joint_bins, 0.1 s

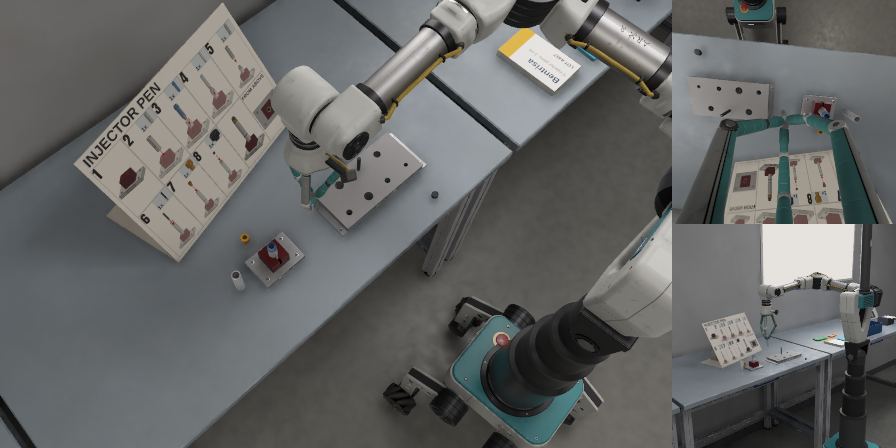R joints 102 -1 -98 87 102 -83 26, 527 177 178, -1 -1 -100, 50 87 -1, 6, tips 0 -7 199, 9 5 199, -10 6 199. Torso joints 399. Base. Camera 160 532 1208, 27 -30 -92, -75 -67 0

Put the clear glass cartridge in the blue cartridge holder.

125 115 129 108 127 125 122 0 128 128 128 128 128 128 128 128 128 128 128 128 128
